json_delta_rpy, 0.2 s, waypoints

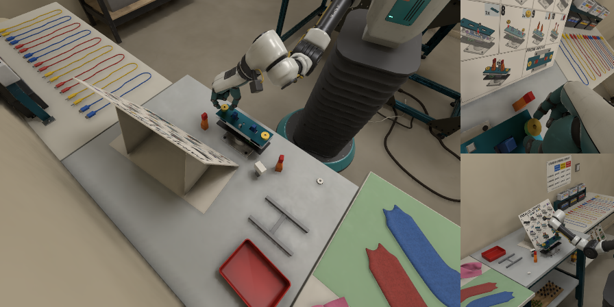R 617 -414 115, 1 1 -100, 32 -95 -1, 13, tips 16 28 124, 15 70 125, 7 44 74, -10 40 66, -21 39 59. Base. Camera 1039 -203 630, -45 -20 -87, -44 90 2

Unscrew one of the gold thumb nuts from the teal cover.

{"arm": {"position": {"x": 0.7, "y": -0.3, "z": -0.1}, "rotation": {"roll": -0.6, "pitch": 0.2, "yaw": 5.0}, "grip": 0.11, "thumb": {"thumb_x": 0.0, "thumb_y": 3.0, "thumb_z": -1.0}, "index": {"index_x": 1.0, "index_y": -6.0, "index_z": -1.0}, "middle": {"middle_x": 0.0, "middle_y": 0.0, "middle_z": -2.0}, "ring": {"ring_x": 0.0, "ring_y": 0.0, "ring_z": -1.0}, "little": {"little_x": 0.0, "little_y": 1.0, "little_z": -1.0}}}
